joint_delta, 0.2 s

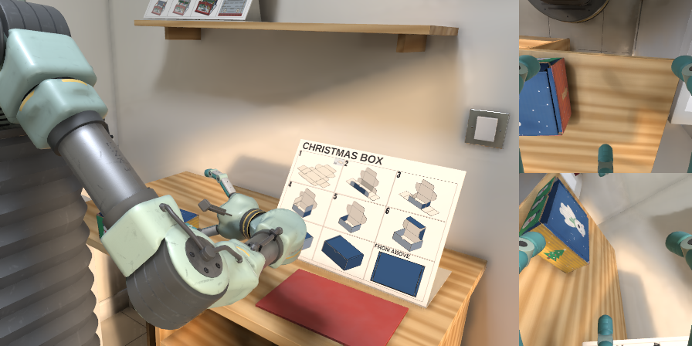R joints -6 48 -9 96 154 -70 -18, 398 -237 182, 34 94 -10, 83 -24 51, 122, tips 0 -69 147, 60 34 146, -60 34 146. L joints 83 50 -100 123 113 -97 44, 377 220 189, -10 0 -99, -51 86 5, 132, tips 0 75 147, 65 -37 147, -64 -37 147. Torso joints 503. Base. Camera -270 -809 540, 79 53 -31, 57 -82 3

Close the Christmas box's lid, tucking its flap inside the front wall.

done
